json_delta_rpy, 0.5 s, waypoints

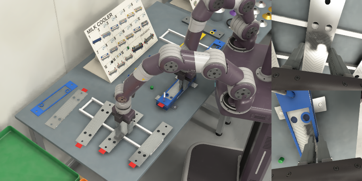R 296 -15 48, 1 -1 -100, -91 41 -1, 11. L 522 276 25, 0 0 -100, -92 39 0, 58. Base. Camera 225 1334 1445, 15 -66 -73, -97 -23 0

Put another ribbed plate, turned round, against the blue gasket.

{"right": {"position": {"x": 18.0, "y": -77.9, "z": 40.0}, "rotation": {"roll": 0.5, "pitch": 0.3, "yaw": 0.0}}, "left": {"position": {"x": -30.0, "y": -48.0, "z": 50.0}, "rotation": {"roll": 0.3, "pitch": -0.1, "yaw": -31.4}, "grip": 0.52}, "base": {"forward": 0.0, "left": 0.1, "turn_left": 0.0}}
